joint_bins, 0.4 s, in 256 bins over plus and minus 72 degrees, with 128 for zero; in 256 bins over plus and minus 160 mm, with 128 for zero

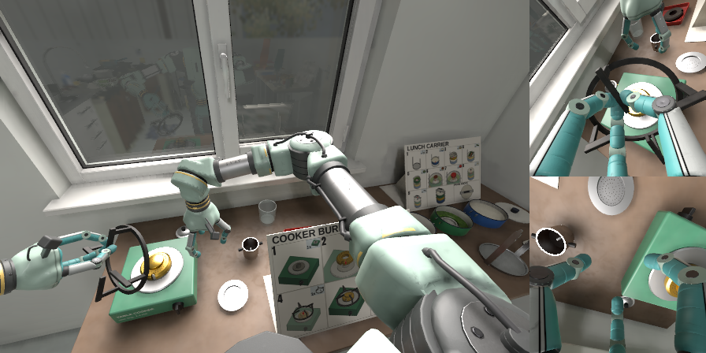R joints 90 29 -102 91 -119 92 154, 536 -139 163, 1 0 -100, 49 87 1, 75, tips 0 -46 146, 39 23 147, -40 22 146. L joints 65 48 -70 101 114 -42 67, 571 80 265, 32 -82 -47, -93 -36 -1, 0, tips 0 11 146, 4 -4 145, -6 -4 145. Torso joints 426. Base. Head -34 35. Camera 102 -50 698, 67 -46 -58, -56 -83 0

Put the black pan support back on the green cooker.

129 134 128 134 127 128 127 134 128 128 128 128 128 128 128 128 128 123 126 128 124 127 130 122 56 128 128 128 128 128 128 128 128 128 128 128 128 128 128 128
